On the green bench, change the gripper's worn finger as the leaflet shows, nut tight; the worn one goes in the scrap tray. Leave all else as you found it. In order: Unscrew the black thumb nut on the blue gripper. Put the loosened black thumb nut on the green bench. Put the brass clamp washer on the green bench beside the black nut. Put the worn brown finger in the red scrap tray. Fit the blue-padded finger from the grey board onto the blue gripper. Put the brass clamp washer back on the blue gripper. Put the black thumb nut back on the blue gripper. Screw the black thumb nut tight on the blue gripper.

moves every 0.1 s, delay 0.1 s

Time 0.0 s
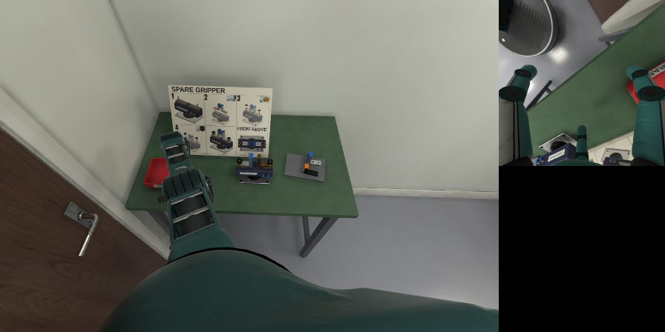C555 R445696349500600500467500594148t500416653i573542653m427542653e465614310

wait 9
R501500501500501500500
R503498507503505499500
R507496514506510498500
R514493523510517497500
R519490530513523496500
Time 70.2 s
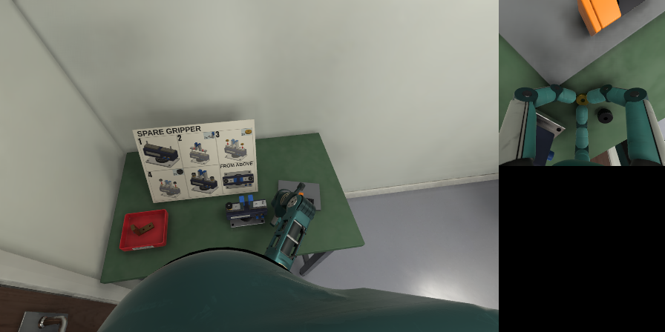C555 R529714338500600502531502405018t500482636i515508637m486508637e503649263

Rt500504500i499500499m501500499
Rt500501499i497499498m503499498
Rt500502497i495497496m505497496
hold
hold
Rt500502499
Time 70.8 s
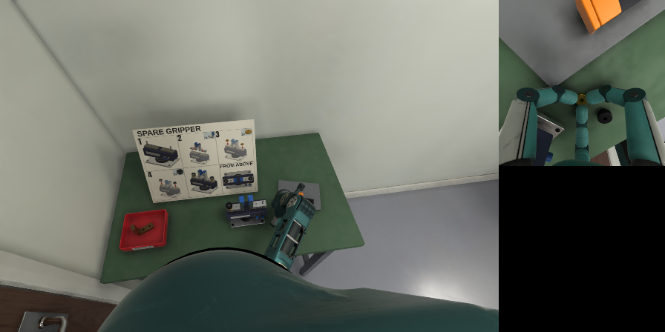C555 R529715338500600500531500405015t500484636i514508636m487508636e503649263

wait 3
R500501499
R499500499
R499497500
R499493500
R500486500t500504498i494496496m506497496
R500479500
R500470500t500505497i492496495m507496495
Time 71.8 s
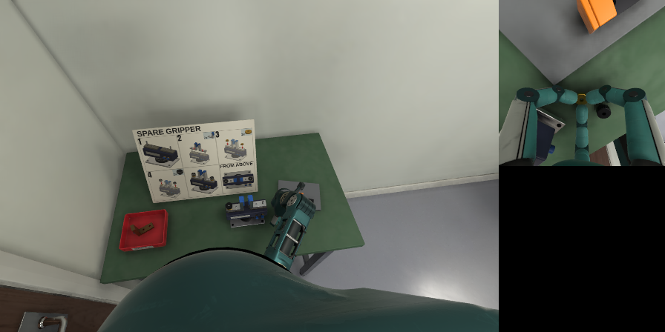C555 R529711337500600500531500405015t500483636i514508636m487508636e503649262

R498464500i492495495m508496495
R491463502500498500500t500506496i491495494m509495494
R484466504500495500500
R478473506499489500500
R473479508499485500500
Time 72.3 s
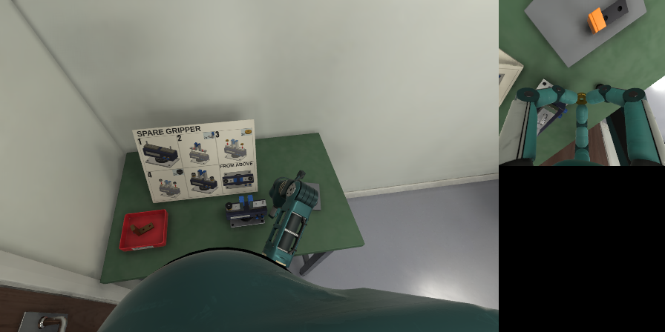C555 R525693338500600501534501406015t500484636i514508636m487508636e503649263

R470483509500484500500
R472486510500485501500
R480495506499488501500
R489503503500492501500
R496506501500496500500
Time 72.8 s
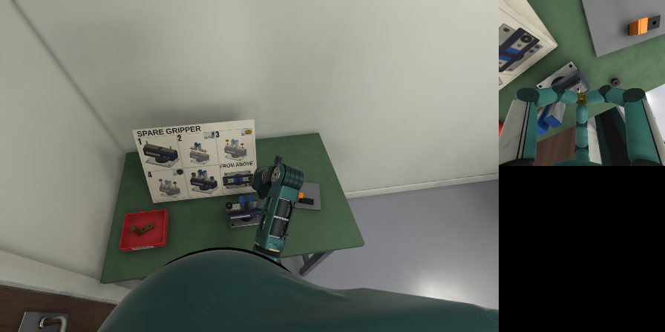C555 R511685342500600500558500419015t500484636i514508636m487508636e502648268

R499506500500499500500
R500505500
hold
R500501499
hold
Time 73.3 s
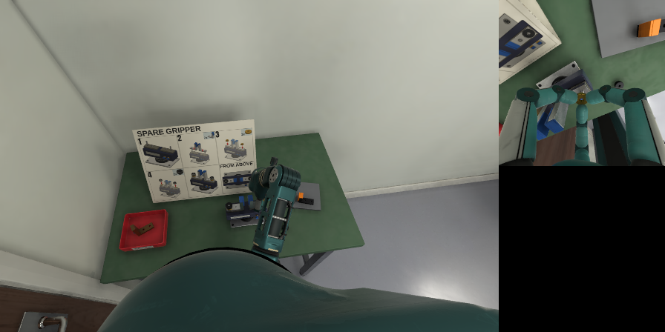C555 R510687342500600500561500421015t500484636i514508636m487508636e501648268

hold
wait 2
R501501500
R501502499
R501502498
R500503498
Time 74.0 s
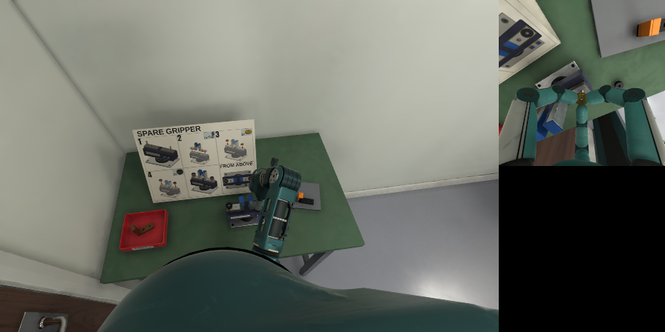C555 R510688342500600500561500421015t500484636i514508636m487508636e501648267

R500504499
R499505500
R500505500
R500505500
R500505500
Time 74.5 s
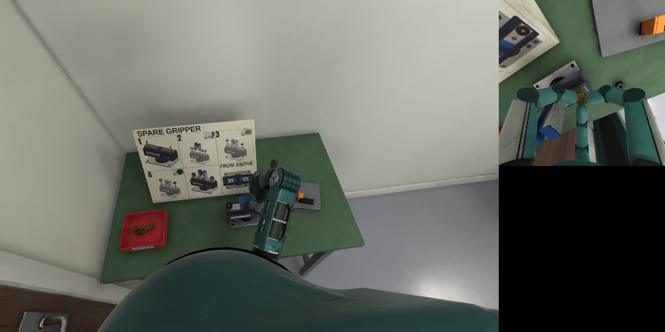C555 R510690341500600500561500421015t500484636i514508636m487508636e501648267

R500505500
R499504499
R499504499
R500503500
hold
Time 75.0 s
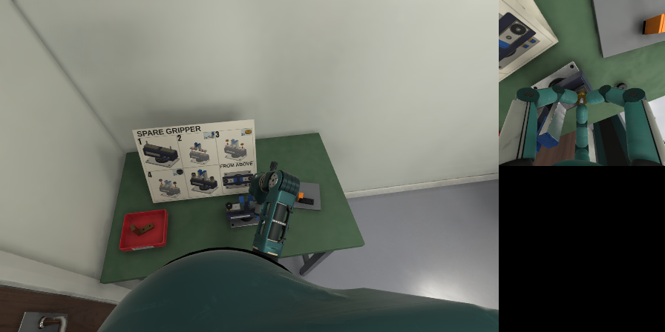C555 R510693341500600500561500421015t500484636i514508636m487507636e501649266

hold
Rt500503498i495497497m504497498
Rt500500499i499500500m501500500
Rt500499500i501500500m499500500
Rt500498500i502501500m498501500
Rt500497500i503502500m497502500
Rt500497500i503502500m497502500
Rt500492500i507504500m492505500
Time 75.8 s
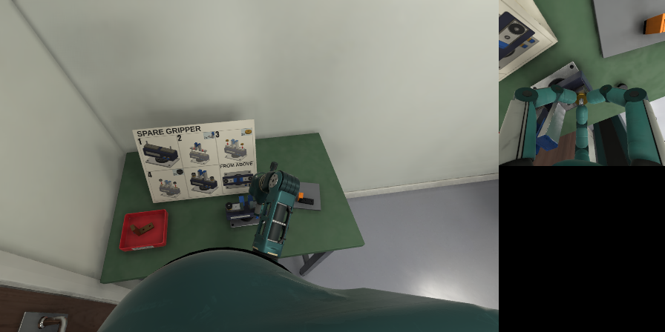C555 R510693341500600500561500421019t500481636i515509636m485508636e501649266

R500500500t500492500i507504500m492505500
hold
Ri503502500
hold
Rt500500501
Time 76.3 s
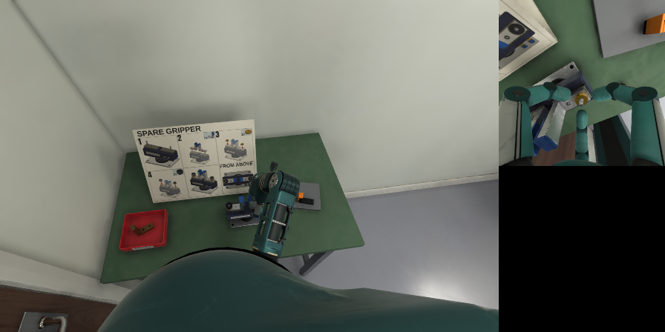C555 R510693341500600500561500421038t500472636i523513636m477513636e501649266

R500499500
R500498500
R500496500
R499493501
R499490501
R500488500
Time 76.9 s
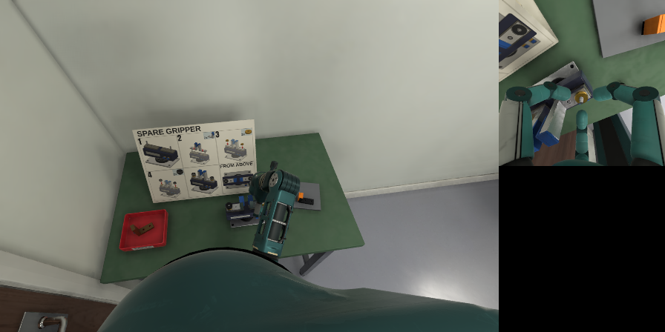C555 R510691342500600500561500421038t500473637i523514636m476514636e501648266

R505488497
R512489491
R522493483
R532501475
R536512473
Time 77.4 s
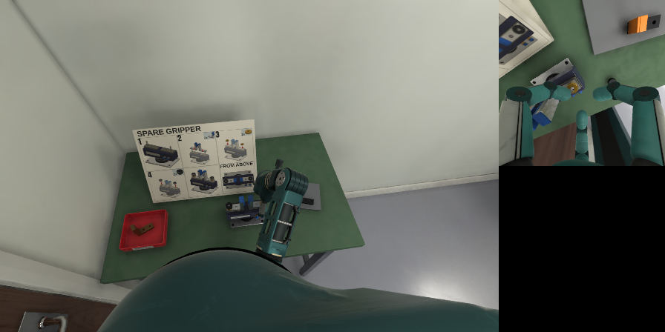C555 R515686338500600500561500421038t500473637i523514636m476514636e502649265

R533522475
R525531480
R515537490
R507536496
R502528498
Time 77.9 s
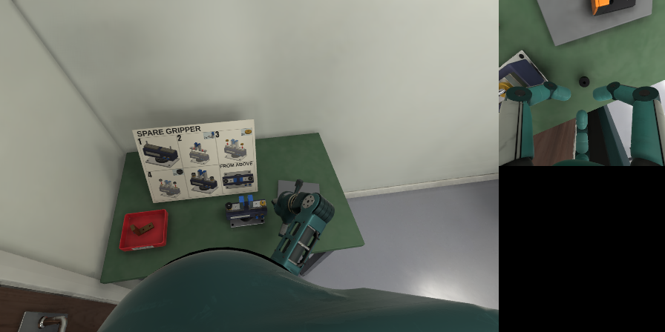C555 R530699327500600500561500421038t500473637i523514636m476514636e503650259

R500516499
R500506500
hold
hold
hold
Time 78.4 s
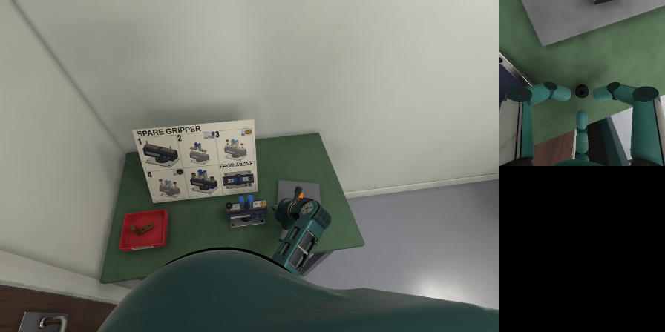C555 R531707326500600500561500421038t500473637i523514636m476514636e503650258

hold
R500505500
R501509500
R501511500
R501511500
R500510499
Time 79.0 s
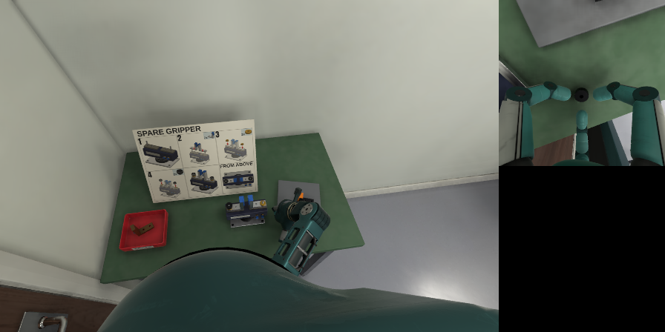C555 R531710326500600500561500421038t500473637i523514636m476514636e503650258

R500508499
R500505500
R500503500
hold
hold
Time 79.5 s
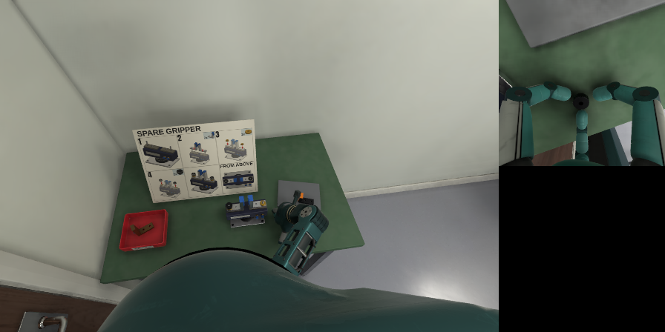C555 R531714326500600500561500421038t500473637i523514636m476514636e504650259

hold
Rt500506500i496497500m504498500
hold
Ri496497500m504498500
Rt500503500i496497500m504498500
Rt500503500i496497500m504498500
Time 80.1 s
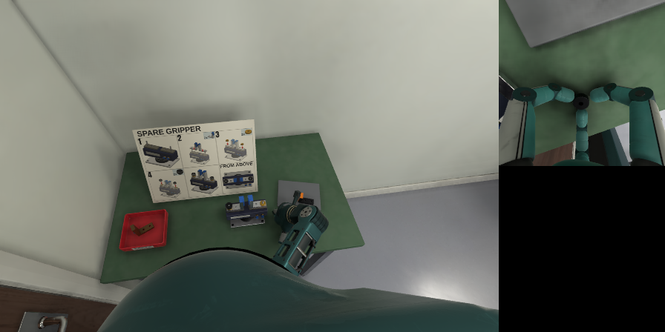C555 R531714326500600500561500421028t500478637i519511636m480511636e504650258

Rt500503499i496497500m504498500
Rt500504499i496497500m504498500
Rt500499500i499500500m504498500
Rt500501499i497498498m502499498
Rt500504497i493496495m506497495
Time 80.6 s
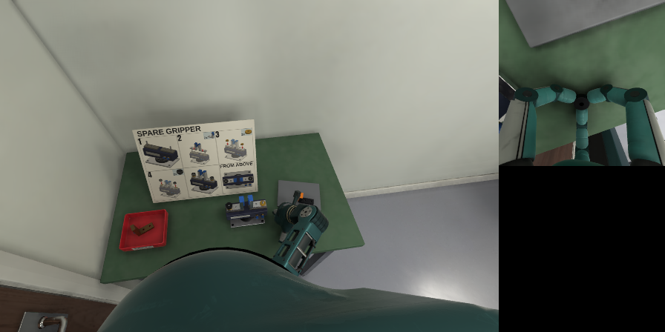C555 R531714326500600500561500421021t500480637i516509637m484509637e504650258

Rt500506496i492495494m506496495
Rt500505497i493496495
hold
hold
R500499500
R500497500i494496497
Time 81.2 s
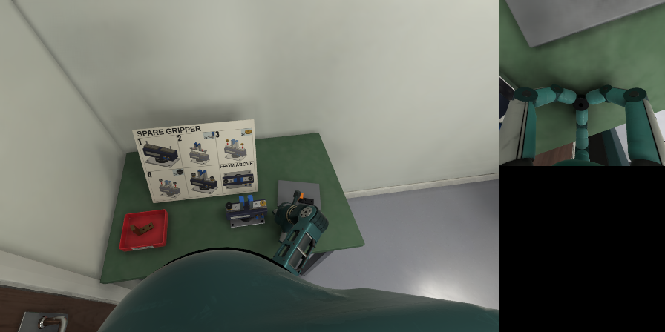C555 R531714326500600500561500421019t500481636i514508636m485509635e504650258

R500495500
R500493500
R499488499
R499480500
R499470501
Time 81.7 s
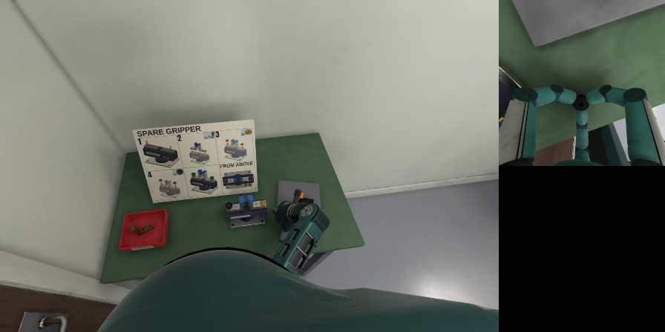C555 R531711326500600500561500421019t500481636i514508636m485509635e503650258

R497463503
R492462507i494496495m506496496
R485464513t500505497i493495495m507495496
R476470519t500506496i492495494m508495495
R469477524i492494494m508494494
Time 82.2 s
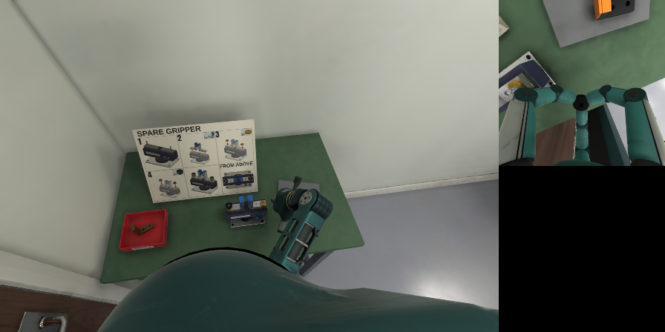C555 R527692329500600500561500421018t500481636i514508636m485509635e504649260

R466483526i492494494m508494494
R468489525i492494494m508494494
R477499518
R486507510i492494494m508494495
R494508504
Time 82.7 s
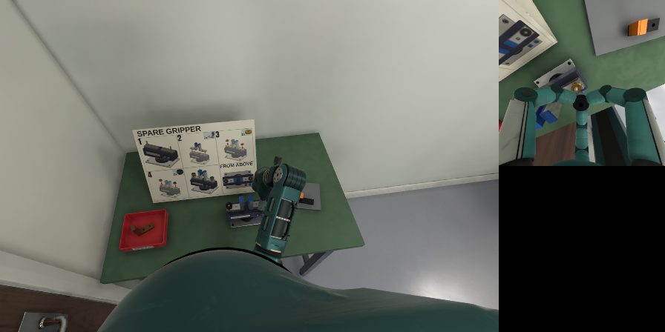C555 R511684341501600500561499421018t500482635i514508635m485509635e502648268

R499507500
R500505499
Rm508494495
R500501500m508494495
Ri492494494m508494494
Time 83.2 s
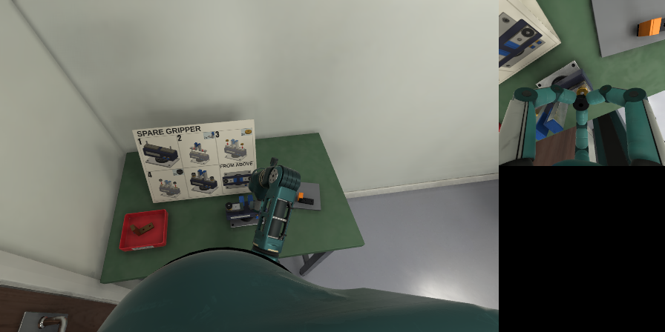C555 R510688342500600500561500421018t500482635i514508635m485509635e501648268

Ri492494494m508494494
Ri492494494m508494494
Ri492494495m508494495
Ri492494495m507494495
Ri492494495m507494495
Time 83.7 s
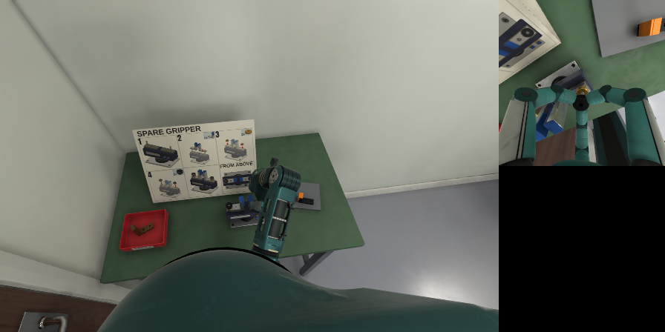C555 R510688342500600500561500421018t500482635i514508635m485509635e501648267

Ri492494494m507494495
Ri492494494m507494495
R500501499i492494494m507493495
R501502499i492494494m507493495
R501503499i492494494m507493495
R500504499i492494494m507493495
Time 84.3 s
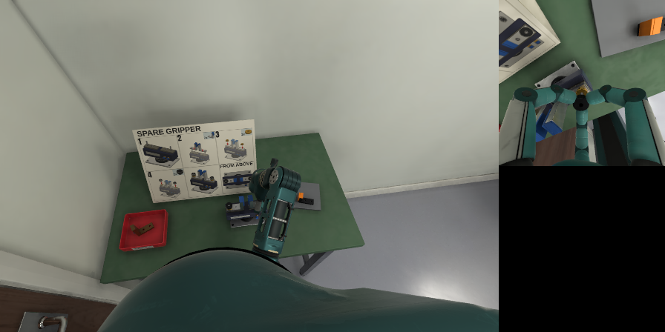C555 R510688342500600500561500421018t500482635i514508636m485509635e501648267

R500504499i492494494m507493494
R500504500i492494494m507493494
R500504500i492494494m507493494
R500504500500502500500i493494494m507493495
R500503499500514500500i493494494m507493495
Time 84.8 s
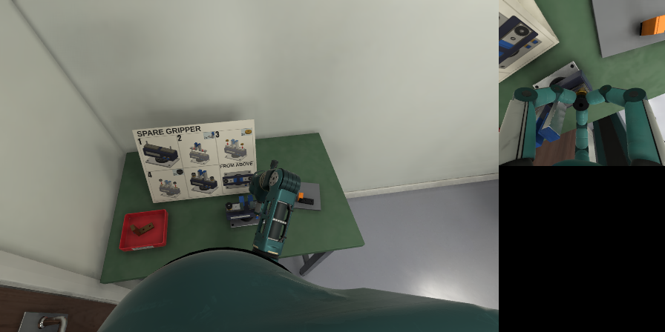C555 R510691342500600500561500421018t500482636i514508636m485509635e501648266

R500501499500528500500i493493494m507493495
R500500499500534500500i493494495m507493495
R500500500500532500500i493494495m507493495
R500500500500519500500i493494495m507493495
Ri493494495m507493495
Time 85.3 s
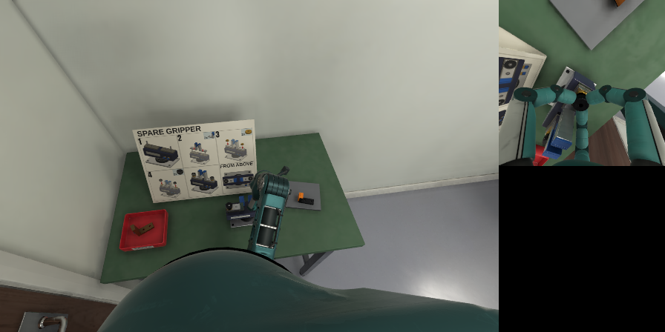C555 R510691341500600500516500401018t500482635i514508635m485509635e499650262

R500500500500501499500i493494495m507493495
Rt500504498i496496497m504495497
Ri496496497m504495497
Rt500503499i497497498m503496498
R500501500500499500500t500501499i499499499m501498499
R500501500500497500500t500499500i500500499m500500499
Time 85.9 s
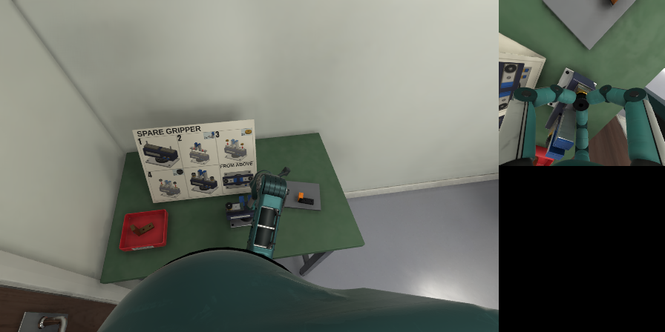C555 R510691341500600500514500401019t500481636i514508635m485509635e498650262

R500500500500496500500i501500500m499500500
R500500500500494500500t500498500i501501500m499501500
R499499500500490500500t500498500i502501500m498501500
R497497499500486501500t500494500i506503500m495503500
R496495499500484501500t500489501i512507501m490506501
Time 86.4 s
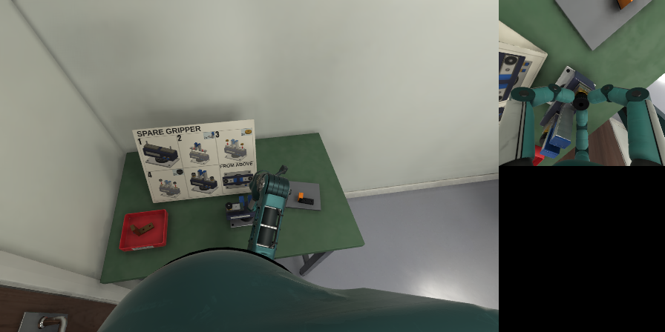C555 R510691341500600500527500404024t500478636i517510636m483510635e498650262

R494494500500483500500t500487506i516509507m486508507
R491494500500483500500t500484514i516509514m485508514
R489494500500485500500t500484514i516509515m484509515
R488496500500487500500t500484509i515508509m484509509
R488498500500489500500t500483504i514508504m485509504
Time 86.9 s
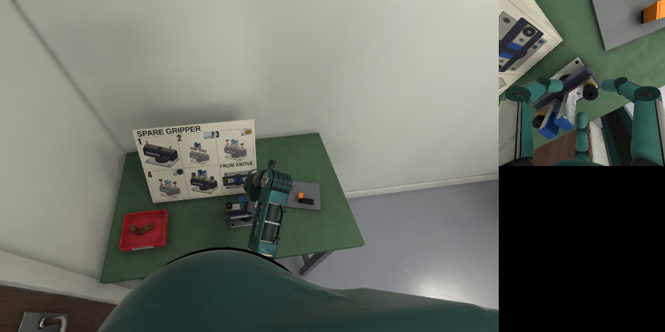C555 R505688341500600500555500416073t500455650i540523651m461522650e499649265

R489498499500494500500t500482501i515509501m485509501
R489498499500498500500t500481500i516509500m484509500
R488500499t500481500i516509500m484509500
R488500499t500482500i516509500m484509500
R488500499t500486500i513507500m487507500
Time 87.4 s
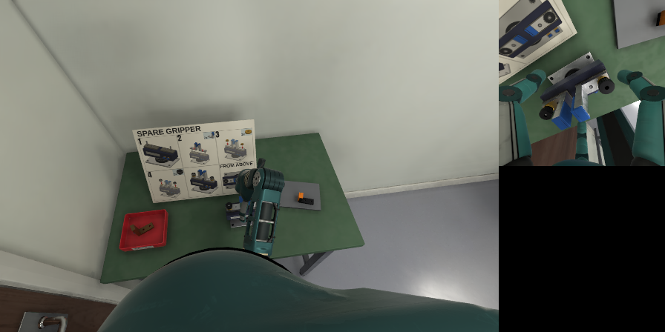C555 R499687341501600500561500421130t500426653i563536653m437536653e498649265

R489500500
R490500503
R492500505
R493500499
R494500491
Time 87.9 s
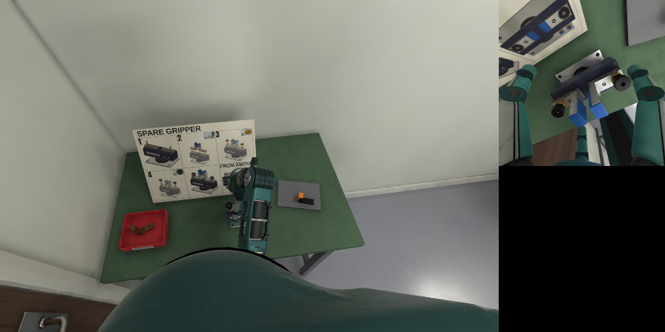C555 R493687342501600500561500421148t500415653i573542653m427542653e497649265

R489500483
R484500479
R481501484i492495504
R481501495i488493505
R488500508i488493505
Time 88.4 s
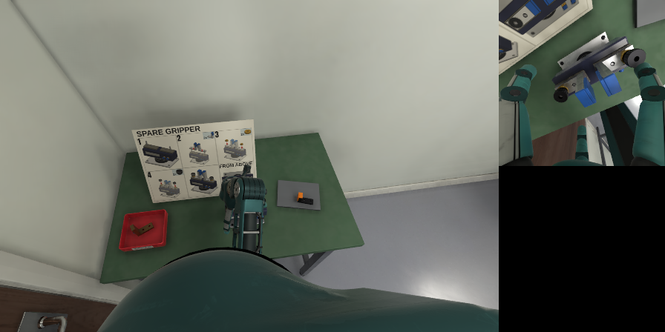C555 R486687334500600501561500421148t500415653i577545651m427542653e494650258

R498501517i496498501
R508501521i501501500
R515500520i503502499
R519499513500500500500
R518499504i511506496
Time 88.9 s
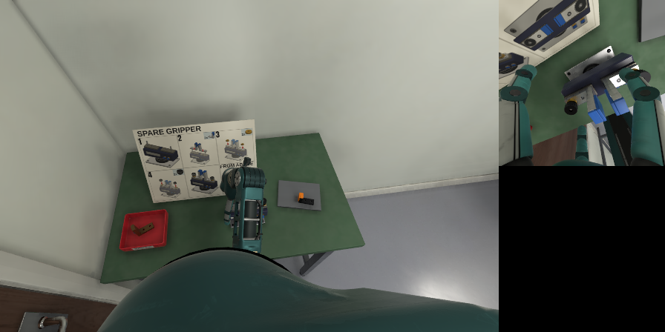C555 R488687343500600500561500421146t500415653i565538656m427542653e495649265

R512500492i512507496
R503500483i510506496
R493499479i505503497
R486499479i500500499
R483501485i495497502
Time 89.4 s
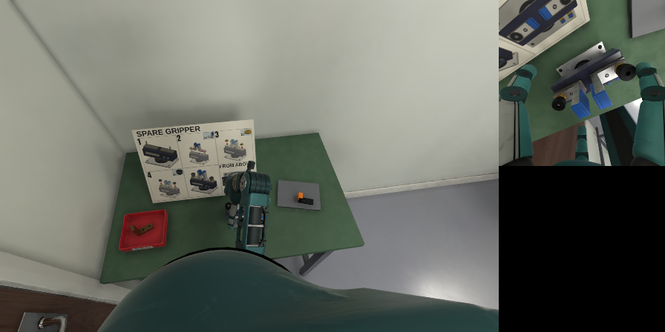C555 R490687337500600500562500421148t500415653i583548648m427542653e495650261

R483502495i491495504
R489500508i491495504
R498500517i494497503
R508500522
R515501522i502501500
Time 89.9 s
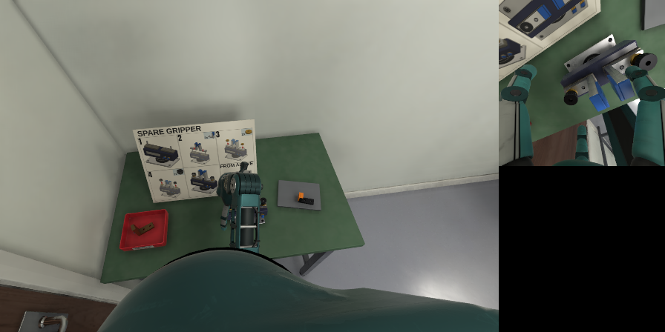C555 R485687338500600500561499421148t500415653i569540654m427542653e495650261

R518501515i507504498
R517500505i512507496
R512500492i512507495
R504499482i509505496
R493499478
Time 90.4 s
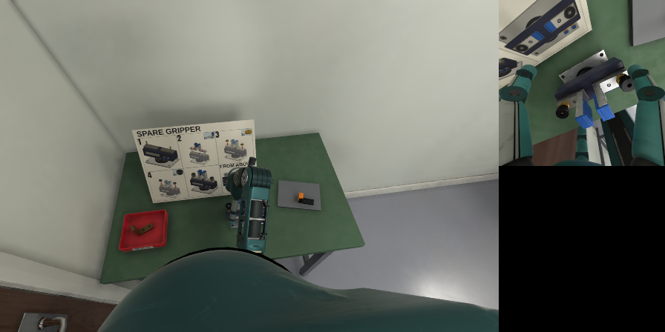C555 R492687341500600500562500421148t500415653i576544651m427542653e496649265

R485499478i499499500
R482500486i494497503
R483501496i491495505
R491501508i491495504
R499502516i495497502
